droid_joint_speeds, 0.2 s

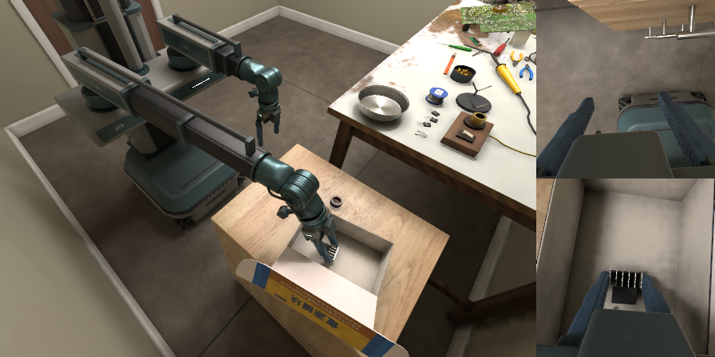R joints -6 190 198 4 -62 -9, 943 -63 21, 46 11 -88, 23 -97 0, 39. L joints 0 31 31 0 -90 0, 513 169 -7, 0 0 -100, 0 -100 0, 80. Torso joints 343. Camera 991 -359 674, -41 44 -80, 74 67 0

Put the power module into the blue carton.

[0.00, 0.000, 0.000, 0.00, 0.00, 0.00, 0.25, 0.00, 0.000, 0.000, 0.00, 0.00, 0.00, 0.00, 0.000]
